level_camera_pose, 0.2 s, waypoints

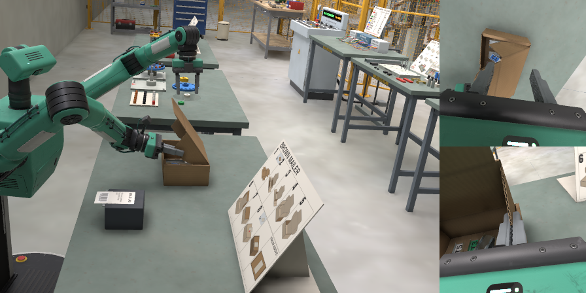R -85 636 1546, 97 23 10, 10 3 -99, 2. L -84 478 1786, 6 100 -5, 98 -5 20, 59. Base. Camera 760, 3 36 93, 100 -8 0
R479659636597523510510503401002 L479620696506600495598495520059 B500500500

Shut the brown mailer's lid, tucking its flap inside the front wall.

R479659636597522510510504401000 L483620678502600500599498514059
